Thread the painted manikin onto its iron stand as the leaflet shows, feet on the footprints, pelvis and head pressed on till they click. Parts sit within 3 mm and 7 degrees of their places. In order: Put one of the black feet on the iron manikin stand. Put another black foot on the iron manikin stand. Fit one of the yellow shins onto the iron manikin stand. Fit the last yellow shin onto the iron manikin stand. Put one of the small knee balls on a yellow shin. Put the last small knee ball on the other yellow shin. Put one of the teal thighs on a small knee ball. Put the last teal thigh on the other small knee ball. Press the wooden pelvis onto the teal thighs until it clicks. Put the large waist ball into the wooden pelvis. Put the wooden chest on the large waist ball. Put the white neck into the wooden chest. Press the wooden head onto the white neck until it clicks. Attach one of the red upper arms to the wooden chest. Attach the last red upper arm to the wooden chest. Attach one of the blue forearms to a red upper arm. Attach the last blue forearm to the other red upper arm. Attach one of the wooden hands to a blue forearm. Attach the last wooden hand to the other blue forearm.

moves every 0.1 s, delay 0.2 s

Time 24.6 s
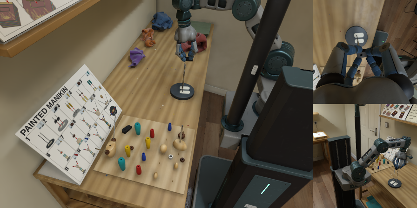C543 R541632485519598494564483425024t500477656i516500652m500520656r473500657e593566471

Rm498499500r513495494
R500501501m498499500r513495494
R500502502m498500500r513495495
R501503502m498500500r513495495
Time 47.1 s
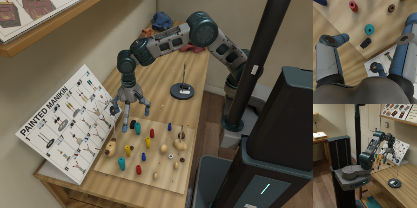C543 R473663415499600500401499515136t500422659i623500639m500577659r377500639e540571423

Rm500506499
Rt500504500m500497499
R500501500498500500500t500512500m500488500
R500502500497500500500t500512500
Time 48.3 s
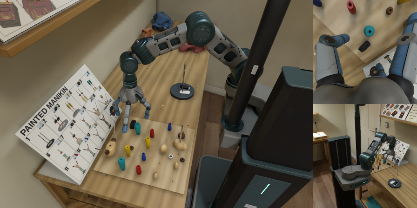C543 R473669415498599489401500515112t500435658i624500638m500566658r376500638e539573429

R500514501t500512500m500489500
R500510501t500512500m500488500
R501505500t500512500m500488500
Rt500513500m500487500
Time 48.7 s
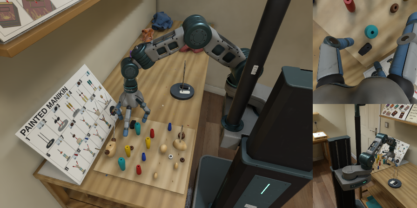C543 R473676416498599488401500515082t500451658i624500638m500552658r376500638e537576429

Rt500513500m500487500
R500500500t500513500m500487500
Rt500506500m500487500
Rt500506500m500494500
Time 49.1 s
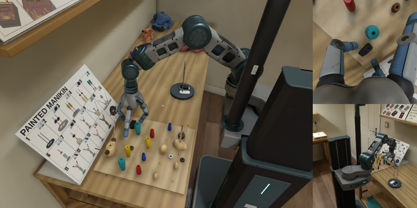C543 R474676415498599488401500515056t500465658i624500638m500539658r376500638e537576429

Rm500494499
Rt500505499i499500500m500495498r501500501
R500501500t500501500i500500499m500497500r501500500
R499503500
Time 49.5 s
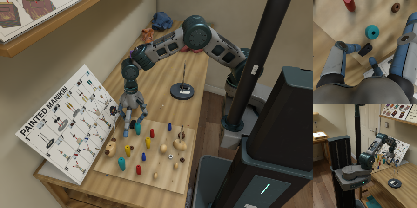C543 R474677415498599488401500515038t500472658i624500638m500529657r376500638e537576429

R499505499t500499500i501500499
R499506499i499500501r499500499
R499507499i501500500r500500501
R500507500i500500501
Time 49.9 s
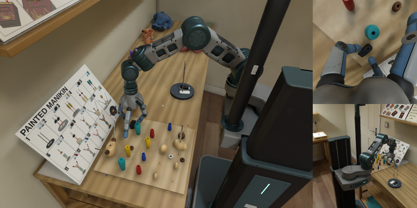C543 R473679415498599488401500515036t500473658i624500638m500528658r377500638e536577429

R500506500i501500500r500500501
R500505500
R500503500
hold
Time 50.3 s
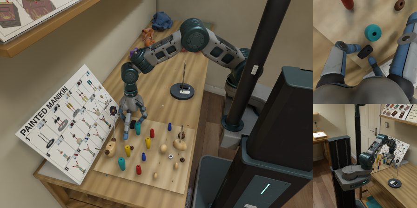C543 R473681415498599488401500515036t500472657i624500638m500528658r376500639e535578429

hold
Rt500505500m500494500
hold
Rt500505500m500494499
Rt500505500m500494499
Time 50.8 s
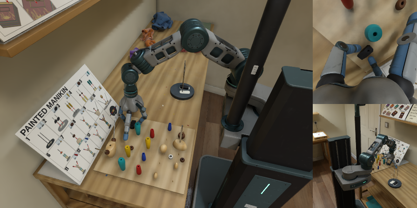C543 R473682415498599488401500515032t500475657i624500638m500526658r376500638e535579429

Rt500505500m500494500
Rt500505500m500495500
Rt500501499m500499499
Rt500504497i498500502m500494496r502500501
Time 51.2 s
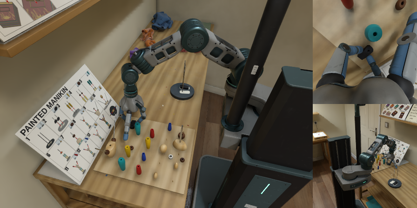C543 R473682415498599488401500515021t500480658i624500638m500520658r376500638e535579429

Rt500505497i494500505m500492495r505500505
Ri493500506m500491496r507500506
Ri493500506m500492497r507500505
Ri493500505r507500505
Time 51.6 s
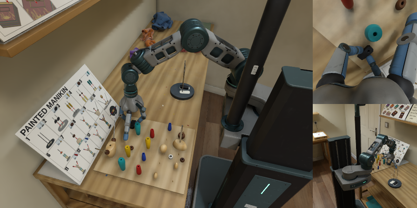C543 R473682415498599488401500515020t500481657i621500641m500519657r379500641e535579429

Ri493500505r507500505
Ri493500505r507500505
R500498500i493500505r507500505
R500496500i493500505r507500505
